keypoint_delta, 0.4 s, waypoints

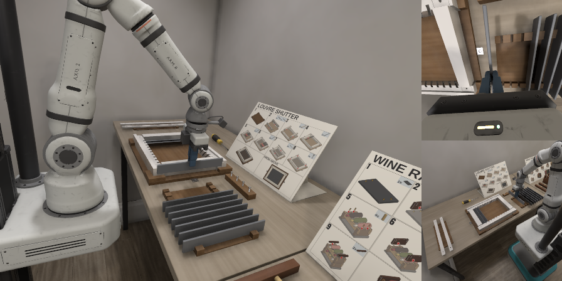R -33 340 764, -6 99 13, 43 14 -89, 5. Base. Camera 445, 3 32 95, 100 -9 0

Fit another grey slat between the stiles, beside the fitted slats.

R466498614470471560464482572 B500500500
